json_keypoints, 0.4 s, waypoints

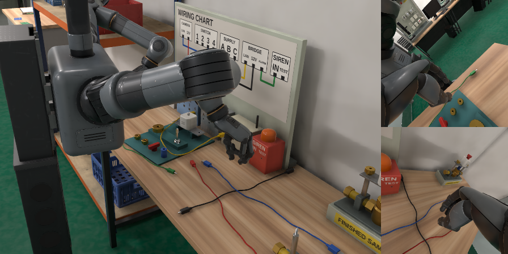R 439 -219 151, 0 1 -100, 69 -73 0, 14, tips 16 32 124, 25 62 125, 6 62 125, -13 40 66. L 249 265 174, 0 0 -100, 100 1 0, 25, tips 17 -26 123, 25 -68 125, 6 -67 124, -13 -40 67. Base. Camera -59 -1092 747, 33 83 -45, 93 -36 2
{"right": {"points": [438.9, -219.2, 270.9, 427.5, -206.2, 151.0, 451.1, -231.0, 150.9], "thumb": [16.5, 31.6, 123.8], "index": [24.9, 62.4, 124.7], "middle": [5.6, 62.1, 124.6], "ring": [-13.1, 40.0, 66.4]}, "left": {"points": [249.0, 264.6, 294.1, 271.8, 265.0, 174.2, 226.7, 264.7, 174.1], "thumb": [16.9, -25.9, 123.4], "index": [25.4, -67.7, 124.8], "middle": [5.6, -67.3, 124.4], "ring": [-13.1, -40.1, 66.7]}, "base": [0.0, 0.0, 0.000]}

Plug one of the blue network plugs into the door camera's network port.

{"right": {"points": [452.8, -240.3, 265.1, 448.6, -222.1, 145.2, 460.3, -256.9, 145.1], "thumb": [16.5, 30.6, 123.8], "index": [25.0, 64.2, 124.8], "middle": [5.6, 64.1, 124.6], "ring": [-13.1, 40.0, 66.5]}, "left": {"points": [249.8, 264.4, 293.8, 272.8, 264.7, 173.8, 227.2, 264.4, 173.8], "thumb": [17.0, -26.0, 123.4], "index": [25.2, -67.7, 124.8], "middle": [5.6, -68.0, 124.7], "ring": [-13.1, -40.1, 66.8]}, "base": [0.0, 0.0, 0.001]}
